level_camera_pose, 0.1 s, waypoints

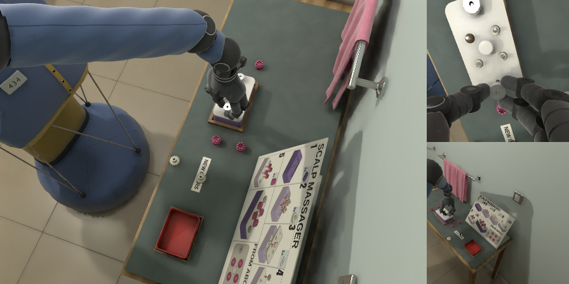R -15 1003 513, 1 100 1, 77 0 -63, 11, tips 0 -22 176, 15 13 178, -15 11 178. Camera 1114, -5 93 37, 100 5 0
R496751378501600501577500437011t500500500i500500500m500500500

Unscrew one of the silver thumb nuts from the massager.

R498750378501600500577500436000t500504498i500495498m500498499
